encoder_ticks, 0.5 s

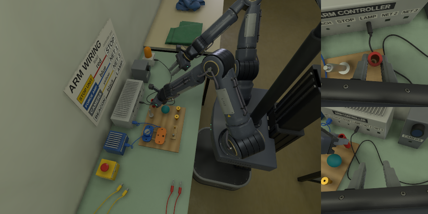R joints 76 27 77 132 88 -17 42, 451 -215 186, 64 30 -71, 42 -91 0, 33. L joints -56 62 -37 101 67 4 135, 538 -45 81, 55 -15 -82, -26 -97 0, 23. Torso joints 504. Base. Camera 288 509 982, 19 -49 -85, -97 -22 -8
2917,2359,2925,3546,3048,1850,2528,33,1407,2749,1622,3202,2812,2095,3583,23,504,0,0,2048

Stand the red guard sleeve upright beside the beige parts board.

2915,2360,2924,3544,3051,1848,2525,33,1454,2743,1682,3203,2809,2047,3558,0,504,0,0,2048
